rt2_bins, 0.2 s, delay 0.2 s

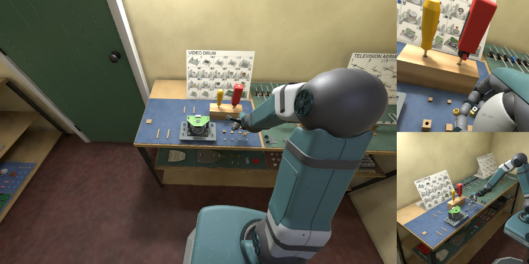R 556 96 92, 9 33 -94, 95 -30 -1, 0, tips 17 38 106, 19 52 107, 7 44 67. Base. Head 10 53. Camera 13 186 729, 59 11 -80, 18 -98 0

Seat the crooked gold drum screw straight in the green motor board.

0 126 122 127 141 123 111 255 128 128 128 128 128 128 128 128 128 128 128 128 128 128
